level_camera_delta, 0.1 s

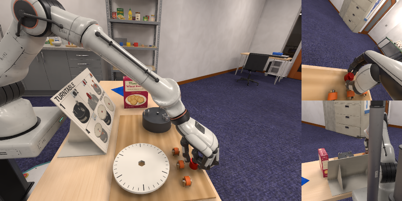R 190 429 367, 0 100 0, 94 0 -35, 28, tips 22 42 177, 34 92 178, 9 91 178, -14 57 94, -31 55 85. Base. Camera 1208, 2 45 89, 100 -5 0

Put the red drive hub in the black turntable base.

R500500500500500500499t500500499i500499501m500500499r500500500l501500499 B500500500
